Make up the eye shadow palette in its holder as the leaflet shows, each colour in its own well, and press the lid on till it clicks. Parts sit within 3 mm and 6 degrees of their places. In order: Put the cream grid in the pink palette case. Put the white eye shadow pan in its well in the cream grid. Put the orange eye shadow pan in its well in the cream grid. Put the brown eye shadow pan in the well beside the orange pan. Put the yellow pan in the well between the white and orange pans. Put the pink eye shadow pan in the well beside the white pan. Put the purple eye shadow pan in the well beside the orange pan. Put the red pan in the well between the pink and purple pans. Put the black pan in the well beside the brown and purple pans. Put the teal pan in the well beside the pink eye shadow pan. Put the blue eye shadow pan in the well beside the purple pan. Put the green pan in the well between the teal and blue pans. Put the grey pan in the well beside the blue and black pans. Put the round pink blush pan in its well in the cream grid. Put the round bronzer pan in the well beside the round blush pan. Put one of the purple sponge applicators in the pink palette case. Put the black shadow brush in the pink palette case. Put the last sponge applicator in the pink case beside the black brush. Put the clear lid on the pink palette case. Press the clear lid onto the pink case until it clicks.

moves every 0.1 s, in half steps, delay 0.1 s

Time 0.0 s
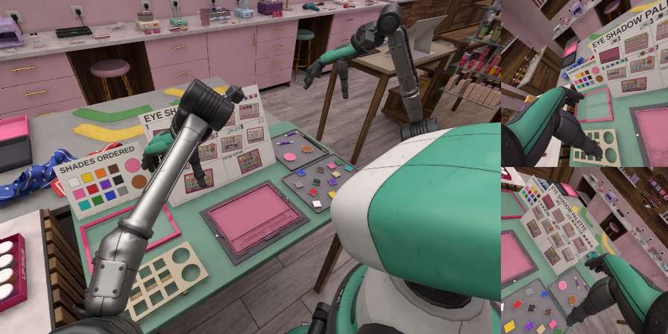C541 R559582433500600500415500552096t515488623i521606624m504606625r487607622l472604602e624602404 L468595356500600501584501446096t515512623i521394624m504394625r487393622l472396602e466578266

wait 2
L500502500
R500502500e498502499 Le501494496
Re499502497 Le502488494
Re497500497 Le503484492
Re497502497 Le503486492
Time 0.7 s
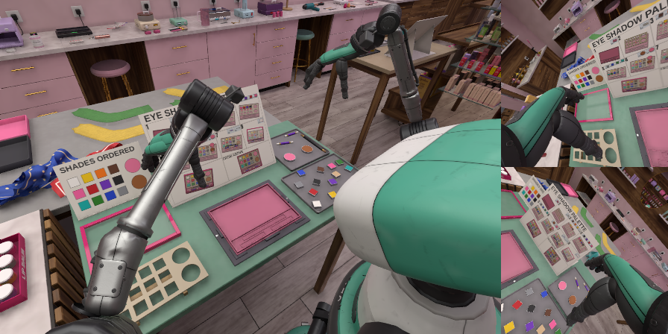C541 R559582433500600500415500552096t515488623i521606624m504606625r487607622l472604602e624602403 L467595356500600501584501446096t515512623i521394624m504394625r487393622l472396602e466577265

Re498502495 L500502500e503482491
Re496500492 Le503478491
Re497498490 Le504476489
Re498500489 Le504474489
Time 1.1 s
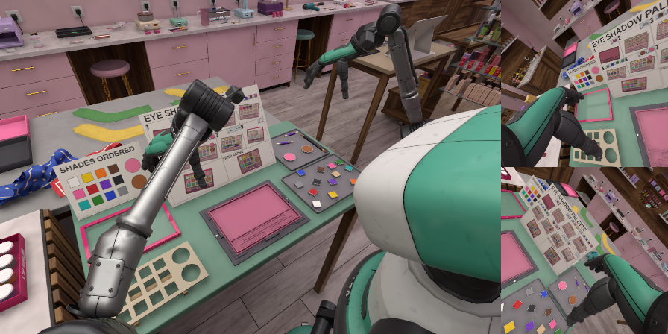C541 R559582433500600500415500553096t515488623i521606624m504606625r487607622l472604602e623602402 L468595356500600501584500446096t515512623i521394624m504394625r487393622l472396602e467573264

Re498500489 Le504476489
Re498496487 Le503476491
Re499496485 Le505476491
Re500494483 Le505474491
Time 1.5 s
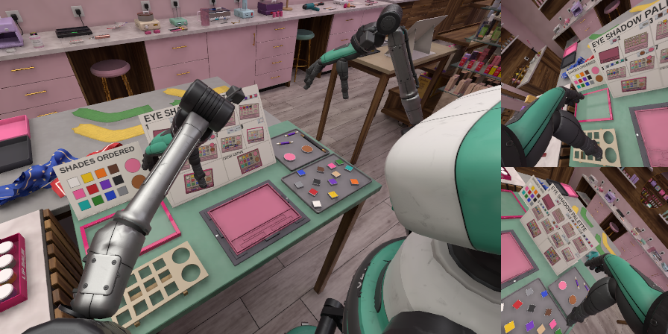C541 R559582433500600500415500553096t515488623i521606624m504606625r487607622l472604602e623602400 L468596356500600501584500446096t515512623i521394624m504394625r487393622l472396602e468568262

Re500494481 Le505474491
Re503492480 L501500498e505472493
Re503490480 Le505472493
Re503490480 Le505474493
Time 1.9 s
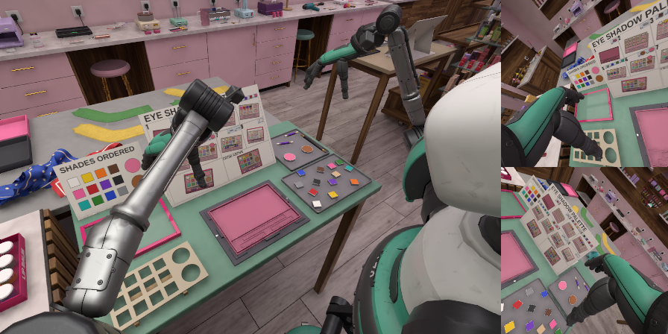C541 R559582433500600500415500552096t515488623i521606624m504606625r487607622l472604602e623600396 L468595356500600501584500447096t515512623i521394624m504394625r487393622l472396602e469562260

R500498500e503488480 L500500500e504476495
Re504490484 Le503480497
Re503492486 Le501484496
Re502496490 L500500500e501490498
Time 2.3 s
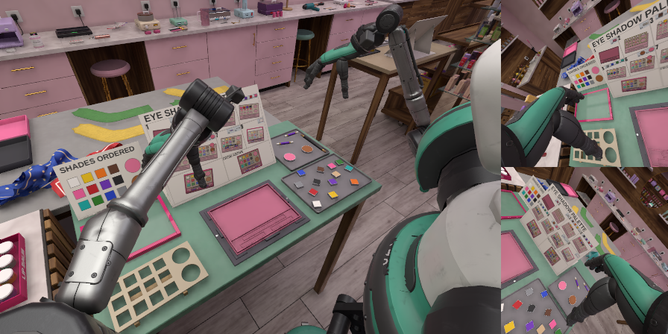C541 R559582433500600500415500553096t515488623i521606624m504606625r487607622l472604602e624598392 L468595356500600501584500446096t515512623i521394624m504394625r487393622l472396602e470557259

L500496500e501492498
R501498498e501496496 Le501494498
hold
hold
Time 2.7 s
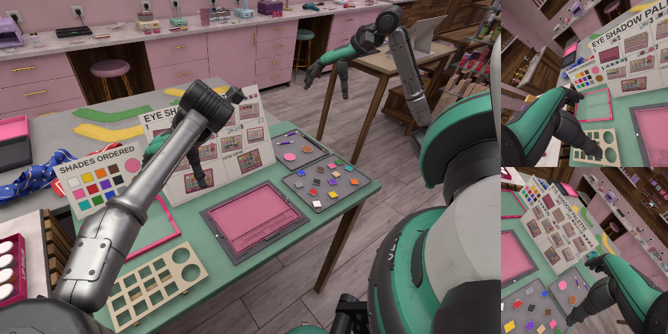C541 R559582433500600500415500552096t515488623i521606624m504606625r487607622l472604602e624597391 L468596356500600501584500446096t515512623i521394624m504394625r487393622l472396602e470556259

R500500500
hold
hold
hold
Li499500500m500510500r500504501
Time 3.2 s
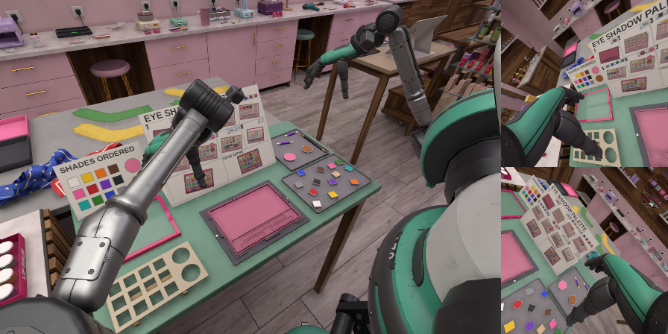C541 R559582433500600500415500552096t515488623i521606624m504606625r487607622l472604602e624597390 L468595356500600501584500446096t515512623i521394624m504394625r487393622l472396602e470555259

Li497500500m500534493r500524499l501512505
Li495500500m501555471r501557481l505543504
Li495500500m502548457r502559455l507562480
Lm502526462r502537451l505549456
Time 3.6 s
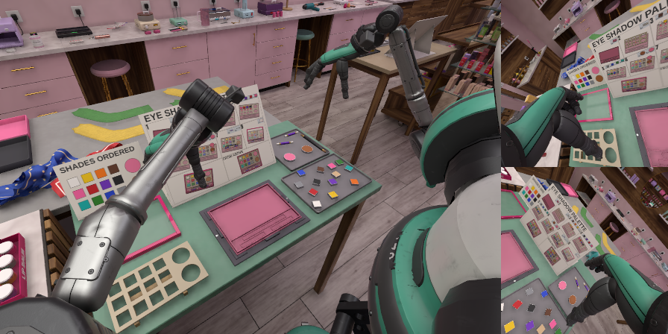C541 R559582433500600500415500552096t515488623i521606624m504606625r487607622l472604602e624597391 L468595356500600501584500446084t515512623i518395624m505431616r487424619l474413608e470555259

Lm501507480l503521459
Lm500502493
Lm500500495r501500498l500499492
Lr501500498
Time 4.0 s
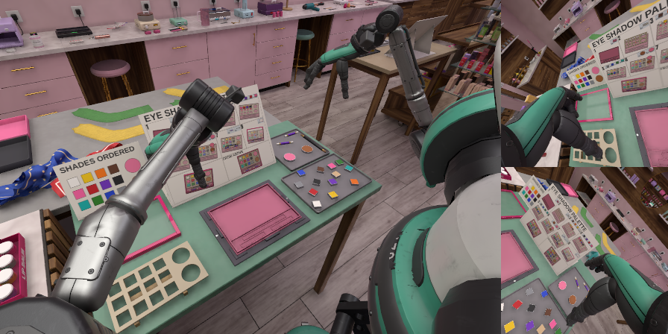C541 R559582433500600500415500552096t515488623i521606624m504606625r487607622l472604602e624597391 L468595356500600501584501446072t515512623i515395624m506457578r489461570l479462564e470555259

Ll500499497
Lr500499496
hold
hold
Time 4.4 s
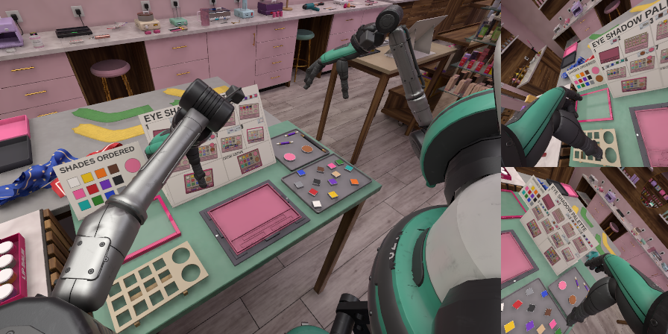C541 R559582433500600500415500552096t515488623i521606624m504606625r487607622l472604602e624597391 L468595356500600501584501446072t515512623i515395624m506456574r490460567l479461560e470555259

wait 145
L495510492t500499500i500501500
L488522485t500497501i500503501
L484536475i500502501
L482546468500498500500t500495501i500504501
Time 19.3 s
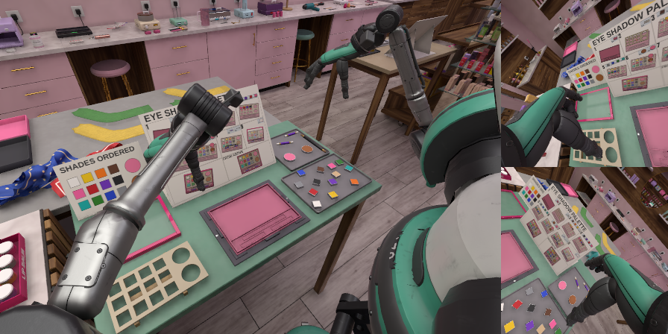C541 R559582433500600500415500552096t515488623i521606624m504606625r487607622l472604602e624597391 L467597355500600501584501446070t515511623i515396624m506456574r490460566l479461560e469556257

L476556460
L470562453500498500500t500497500i500504500
L469568451t500497501i500504501
L470572449500498500500t500490502i500511502m500500498r500500498l500500498
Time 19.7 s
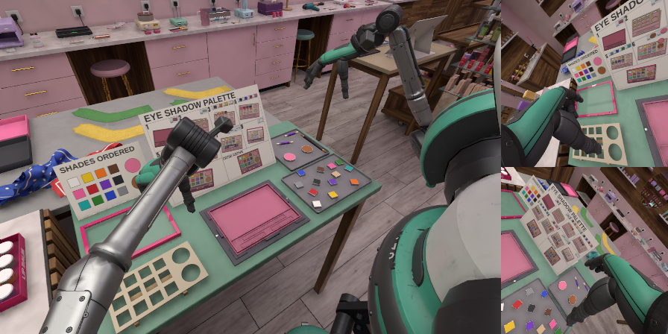C541 R559582433500600500415500552096t515488623i521606624m504606625r487607622l472604602e624597391 L462608347500600501585501447063t515506624i515401625m506456574r490460566l479461560e468561249

L470572449t500495500i500504500m500501500r499500500l501500500
L470570449500498500500t500499499i500502499m500500501r500500501
L472562454500498500500t500501499i500500499m500500501r500500501l500500501
L476554460t500498500i500503500
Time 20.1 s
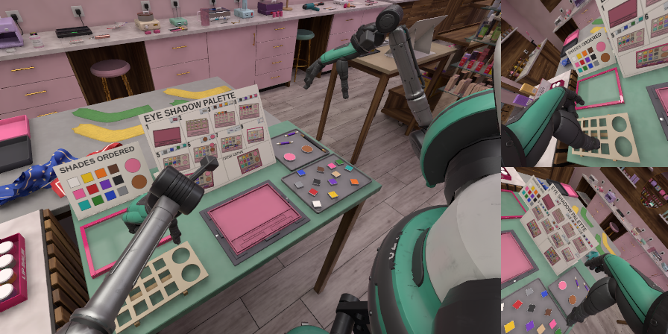C541 R559582433500600500415500552096t515488623i521606624m504606625r487607622l472604602e624597391 L455623336500600501586501448053t515500625i515407626m506457574r490460566l479461560e468567238

L482546466500498500500t500496500
L486538474
L488528481t500497500
L490518486t500496500i500506500m500500499r500500499l500500499
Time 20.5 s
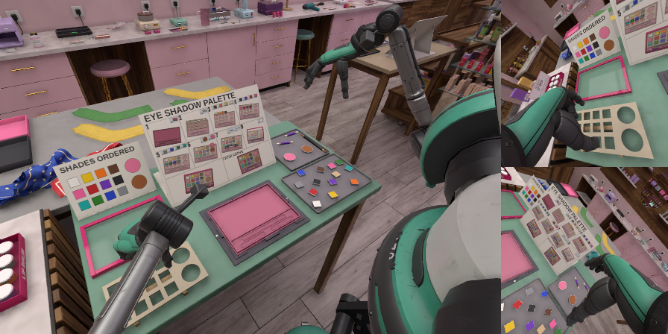C541 R559582433500600500415500552096t515488623i521606624m504606625r487607622l472604602e624597391 L452633330500600501586500449050t515498625i515410626m506456574r490460566l478461560e469570232

L495510492t499500500i500501500m500500499r500500499l501500500
Lt500496500i500504500l501500500
Lt500501500i500497500m500500501r500500501
hold
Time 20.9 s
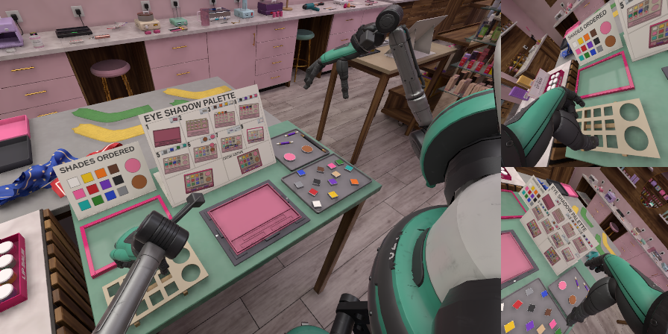C541 R559582433500600500415500552096t515488623i521606624m504606625r487607622l472604602e624597391 L450636327500600501586501449046t515495625i515413626m506456574r490460566l479461559e469571230

L500502500
L500512500
L500526500t500501500i500499500
L501542498
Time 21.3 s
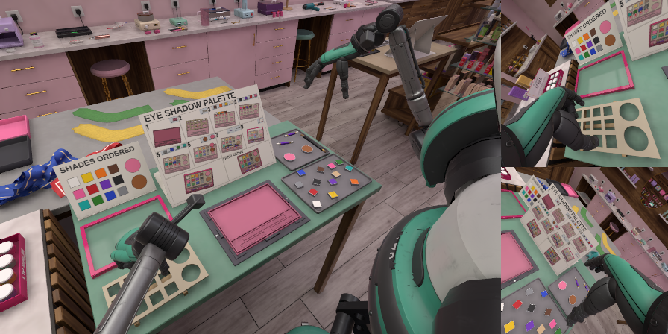C541 R559582433500600500415500552096t515488623i521606624m504606625r487607622l472604602e624597391 L450638327500600501586500449047t515495625i515411626m506456575r490460566l479461560e469571230

L501552498t500502500i500499500
L501552498
L501546498i500499500
L499536497
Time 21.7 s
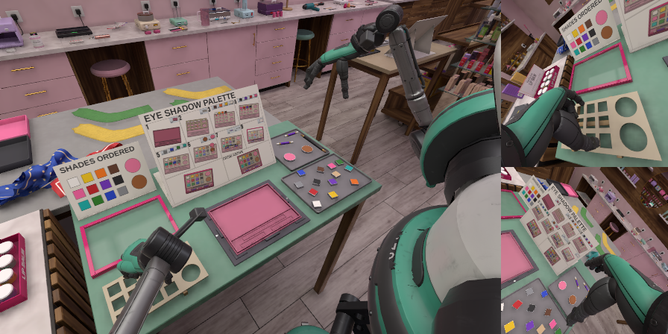C541 R559582433500600500415500552096t515488623i521606624m504606625r487607622l472604602e624597391 L450647327500600501586500449049t515497625i515410626m506456575r490460566l479461560e470575232

L500526500
L500512500
hold
hold
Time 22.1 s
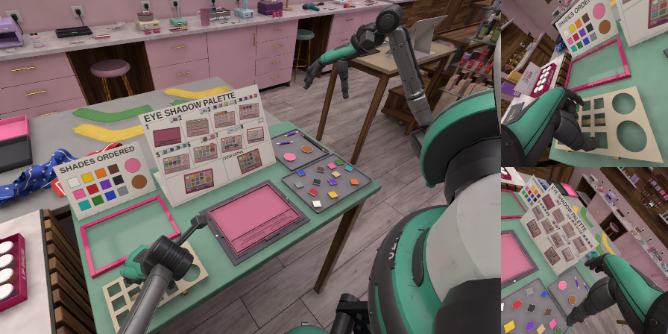C541 R559582433500600500415500552096t515488623i521606624m504606625r487607622l472604602e624597391 L450652327500600501586500449050t515497625i515409626m506456575r490460566l479461560e470578232

hold
L500500500
L500504500t500498500i500503500m500500499r500500499
L500508500t500500499i500501500
L498512499t500498500i500503500
L497512501t500490500i500510500m500500498r500500498l500500498
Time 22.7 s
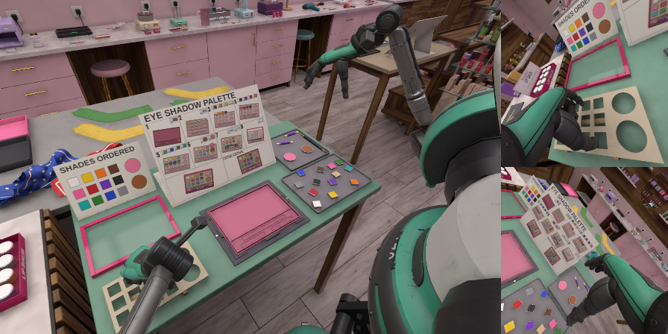C541 R559582433500600500415500552096t515488623i521606624m504606625r487607622l472604602e624597391 L450653327500600501586501449048t515496624i515411626m506456574r490460566l479461560e470578233

L498512499t500499500i500499500m500500501r500500501l499500500
L498512499t500502500m500500501r500500501l500500501
L498512499l500500501
L500510500
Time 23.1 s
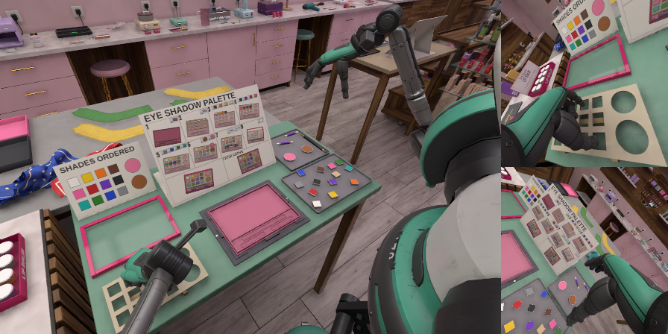C541 R559582433500600500415500552096t515488623i521606624m504606625r487607622l472604602e624597391 L449656327500600501586500450046t515494625i515411626m506456574r490460566l479461560e471579233

L500510500
L500512500
L500512500
L500510500
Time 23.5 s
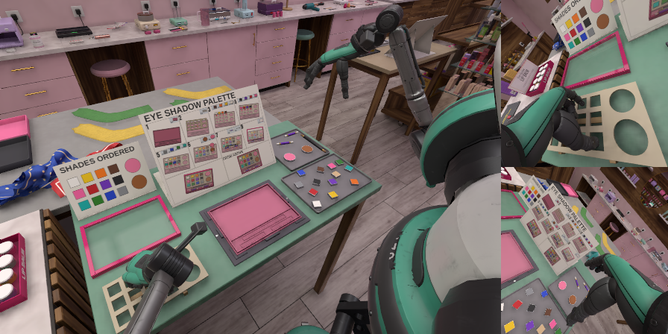C541 R559582433500600500415500552096t515488623i521606624m504606625r487607622l472604602e624597391 L449658327500600501586500449048t515496625i515410626m506456574r490460566l478461560e471581234

L500508500
hold
hold
hold
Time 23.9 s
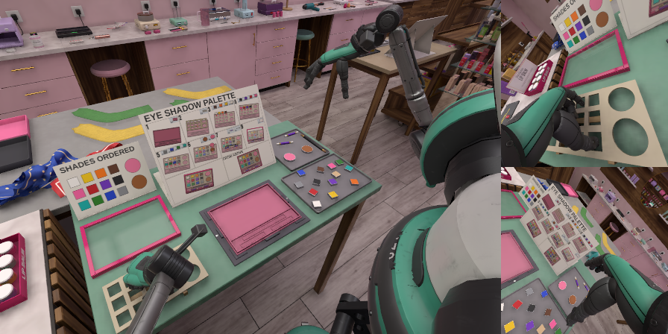C541 R559582433500600500415500552096t515488623i521606624m504606625r487607622l472604602e624597391 L449660327500600501586501449046t515495625i515411626m506456574r490460566l478461560e471581234

Lt500498500i500502500
Lt500496500i500503500
Li500503500
L501500498t500497500i500504500
Lt500497500
Lt500497500i500504500
Lt500497500i500504500
Lt500497500i500504500
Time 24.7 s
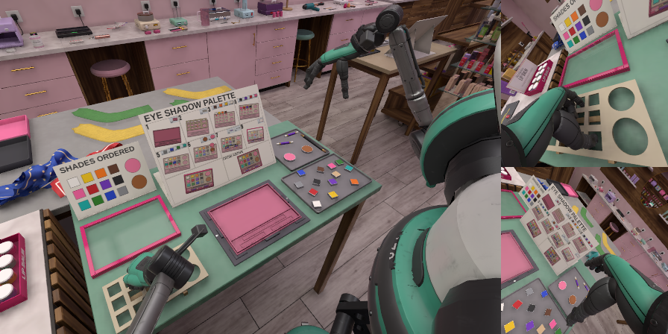C541 R559582433500600500415500552096t515488623i521606624m504606625r487607622l472604602e624597391 L449660327500600501586501449039t515490625i515416626m506456574r490460566l478461560e471581234

Lt500497500i500504500
Lt500497500i500505500
Lt500497500i500505500
Lt500496500i500500499
Lt500498500i500503500
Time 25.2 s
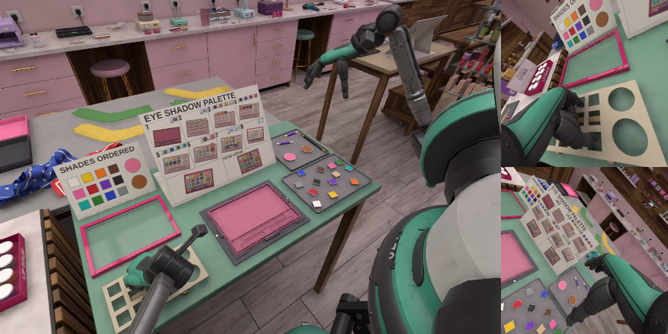C541 R559582433500600500415500552096t515488623i521606624m504606625r487607622l472604602e624597391 L449660327500600501586501450033t515487625i515421625m506456574r490460566l478461560e471581234

Lt500493499i500509499m500500498r500500498l500500498
Lt500488498i501515498m500500497r500500497l501500497
Lt501486498i502515497m500500497r500500497
Lt501484498i502515497m500500497r500500497l501499497
L500498500m500500497r500500497
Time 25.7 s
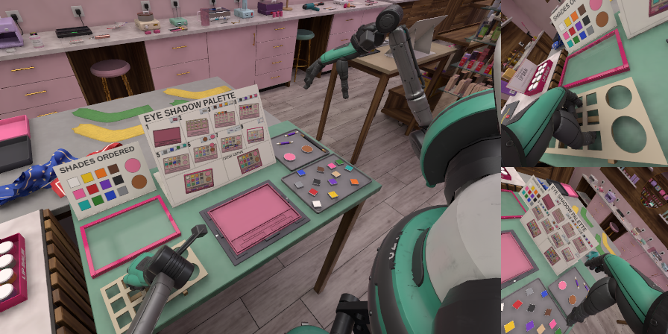C541 R559582433500600500415500552096t515488623i521606624m504606625r487607622l472604602e624597391 L449660327500600501586500450028t515484624i516427625m506456571r490460563l479461557e471581234

L500492500i501513498m500500497r500500497l500500498
L500484500m500500497r500500497l500500498
L500476500
L500470500t501485498i501512498m500500497r500499497l500499498
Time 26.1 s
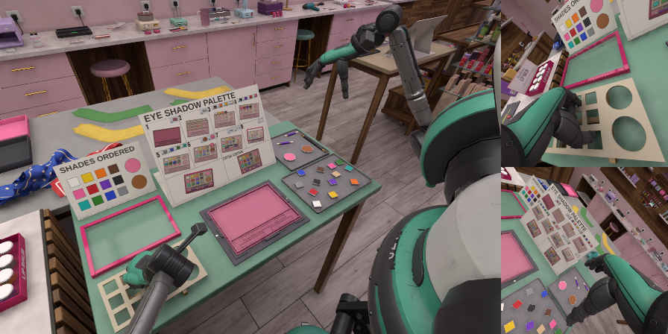C541 R559582433500600500415500552096t515488623i521606624m504606625r487607622l472604602e624597391 L449659327500600501586500449025t515483624i516429625m506456568r490460560l479460554e471581234

L499464502
L505464508i501511498m500500497l500499498
L516472521m500499498r499499499
L528482535
